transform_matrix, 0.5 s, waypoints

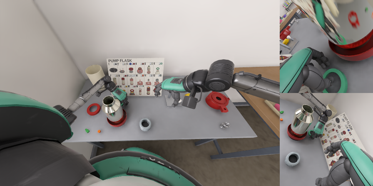R 367 0 986, 1 0 -100, 41 91 0, 70, tips 15 4 125, 23 90 126, 6 89 125, -10 40 66, -21 39 59. L 419 294 719, 0 -1 -100, 17 99 -1, 28, tips 15 -25 124, 23 -68 125, 6 -68 125, -10 -40 67, -22 -39 59. Base. Head 19 48. Camera 106 25 1342, 57 22 -79, 32 -95 -2
right matrix: -0.912 0.410 0.009 0.367 0.410 0.912 -0.002 0.000 -0.009 0.002 -1.000 0.986; gripper: 0.070; thumb: 0.015 0.004 0.125; index: 0.023 0.090 0.126; middle: 0.006 0.089 0.125; ring: -0.010 0.040 0.066; little: -0.021 0.039 0.059
left matrix: -0.986 0.165 0.000 0.419 0.165 0.986 -0.013 0.294 -0.003 -0.013 -1.000 0.719; gripper: 0.028; thumb: 0.015 -0.025 0.124; index: 0.023 -0.068 0.125; middle: 0.006 -0.068 0.125; ring: -0.010 -0.040 0.067; little: -0.022 -0.039 0.059
base: 0.000 0.000 0.000
head: 0.330 0.839

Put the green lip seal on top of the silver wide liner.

right matrix: -0.907 0.420 0.016 0.367 0.420 0.908 -0.004 0.000 -0.016 0.003 -1.000 0.986; index: 0.024 0.090 0.125
left matrix: -0.987 0.164 0.000 0.420 0.164 0.986 -0.013 0.294 -0.002 -0.013 -1.000 0.719; gripper: 0.015; thumb: 0.015 -0.030 0.124; index: 0.023 -0.061 0.125; middle: 0.006 -0.059 0.125; little: -0.021 -0.039 0.059
